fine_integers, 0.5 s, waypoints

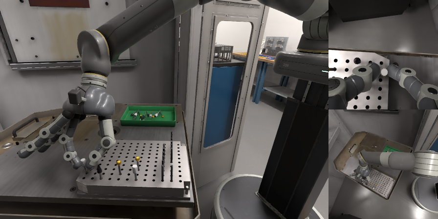R 853 -13 81, 28 42 -86, 90 -43 8, 8, tips 0 -16 176, 30 122 160, 0 15 179, -30 124 157. Base. Camera 806 362 359, -36 -84 -41, -92 40 0
85287,-1349,8123,-23896,-15449,-7040,821,0,-1649,17636,3034,12151,15988,0,1502,17910,-3034,12441,15686,0,0,0

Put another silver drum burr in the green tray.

85211,-1332,13838,-24212,-15657,-6466,0,0,-703,17200,3034,11073,16823,0,-134,17206,-3034,11234,16666,11,-2,0
